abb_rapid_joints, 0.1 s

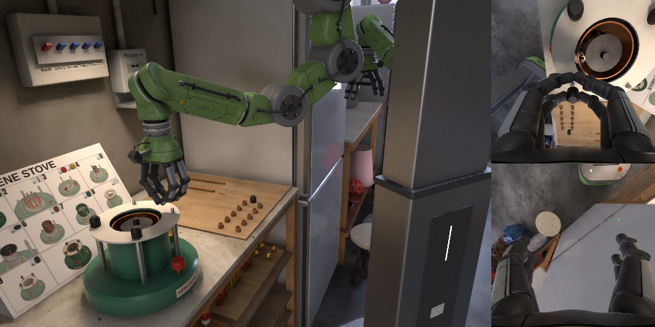R joints 14 -21 88 50 108 162 3, 466 -295 318, 0 0 -100, 0 100 0, 126, tips 18 -74 147, 18 74 147, -18 74 147, -18 -74 147. L joints 88 -14 60 64 125 141 -102, 98 601 211, 0 0 -100, 77 64 0, 0, tips 19 7 143, 18 -5 142, -18 -16 146, -18 15 146. Torso joints 843. Base. Camera -659 726 542, 87 -37 -33, -41 -91 -4
T_ROB_R: MoveAbsJ [14.2,-20.5,88.1,49.9,107.7,161.8,3.4], vmax, fine, tool0;
T_ROB_R: g_MoveTo 126.1;
T_ROB_R: Set_thumb [18.4,-73.8,146.7];
T_ROB_R: Set_index [18.4,73.6,146.7];
T_ROB_R: Set_middle [-18.4,73.6,146.7];
T_ROB_R: Set_ring [-18.4,-73.7,146.7];
T_ROB_L: MoveAbsJ [87.6,-14.3,59.6,64.3,125.2,141.2,-102.5], vmax, fine, tool0;
T_ROB_L: g_MoveTo 0.0;
T_ROB_L: Set_thumb [18.6,7.0,143.1];
T_ROB_L: Set_index [18.4,-5.3,142.0];
T_ROB_L: Set_middle [-18.4,-15.6,145.9];
T_ROB_L: Set_ring [-18.4,15.2,145.8];
Set_torso [843.2];
Set_base [0.0,0.0,0.0];

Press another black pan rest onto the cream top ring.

T_ROB_L: MoveAbsJ [87.5,-13.8,57.4,65.0,126.9,139.0,-100.8], vmax, fine, tool0;
T_ROB_L: Set_thumb [18.6,3.7,141.5];
T_ROB_L: Set_index [18.4,-0.3,139.9];
T_ROB_L: Set_middle [-18.4,2.1,138.1];
T_ROB_L: Set_ring [-18.4,-1.1,138.8];
